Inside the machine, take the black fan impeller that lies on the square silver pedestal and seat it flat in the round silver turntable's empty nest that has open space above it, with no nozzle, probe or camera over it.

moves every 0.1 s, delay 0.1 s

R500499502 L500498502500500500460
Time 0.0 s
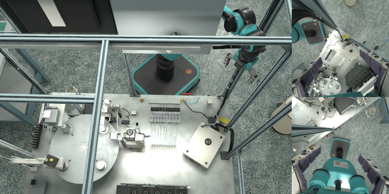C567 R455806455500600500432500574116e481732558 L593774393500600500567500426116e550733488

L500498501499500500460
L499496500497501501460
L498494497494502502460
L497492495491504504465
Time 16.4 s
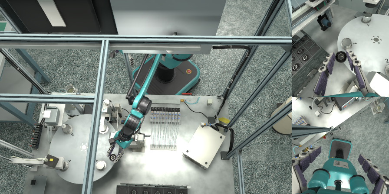C567 R454836455500600500432500574116e481762558 L440857316453573450427500569038e516790444

L476510499499504501500
L486505500
hold
hold
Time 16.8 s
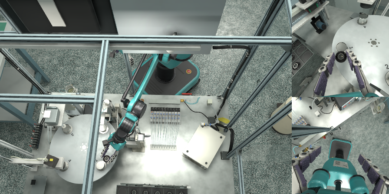C567 R454836455500600500432500574116e481762558 L432861315450572452430500572038e512796440

hold
hold
L496499497
L490499493
L483501487
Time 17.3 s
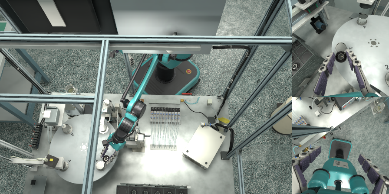C567 R454836455500600500432500574116e481762558 L431861315450572452430500572038e511798439

L479502484
L480503484
L483503487
L489502492
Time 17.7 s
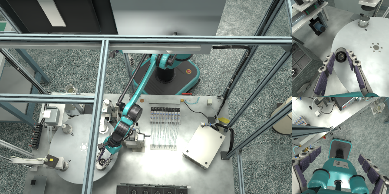C567 R454836455500600500432500574116e481762558 L425862310450572452430500572038e507808434

L494502497
L497503500
L499503501
L500504501
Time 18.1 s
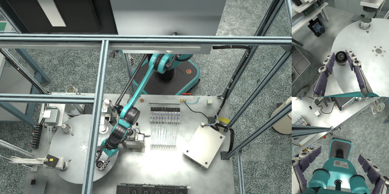C567 R454836455500600500432500574116e481762558 L423863308450572452430500572038e506810433

L500503501
hold
hold
hold
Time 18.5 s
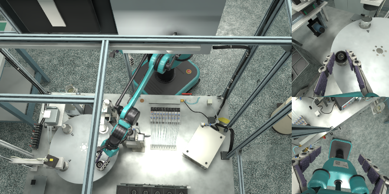C567 R454836455500600500432500574116e481762558 L422865308450572452430500572038e506811433

L500499501500500499514
L500499501500500499512
hold
hold
L501494503
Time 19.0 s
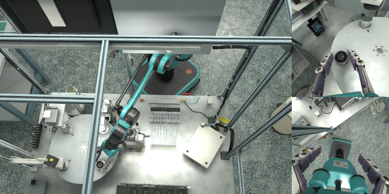C567 R454836455500600500432500574116e481762558 L422865308450572452430500572050e505811433

L503487506
L509476511500500500525
L516464517
L523455524
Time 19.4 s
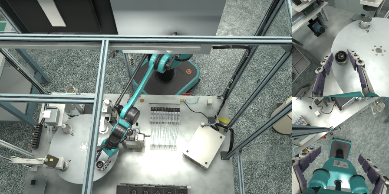C567 R454836455500600500432500574116e481762558 L424862309451572452430500572050e507806435

L528451529
L527456529
L523465525
L515477518
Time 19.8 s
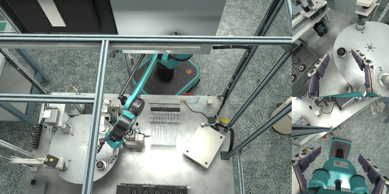C567 R455836455500600500432500574116e481762558 L432848317451572452430500572075e513791444

hold
hold
hold
hold
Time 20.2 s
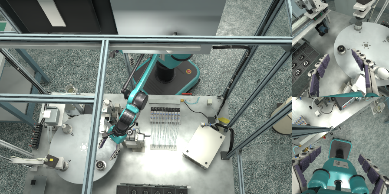C567 R454836455500600500432500574116e481762558 L435844320450572452430500572075e515788446

hold
hold
hold
hold
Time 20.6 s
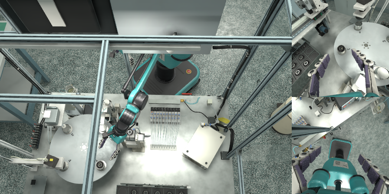C567 R454836455500600500432500574116e481762558 L435844320451572452430500572075e515788446

hold
hold
hold
hold
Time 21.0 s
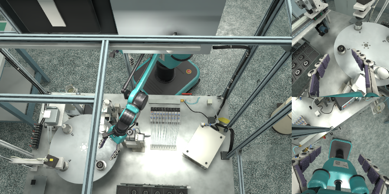C567 R454836455500600500432500574116e481762558 L435844320451572452430500572075e515788446

done
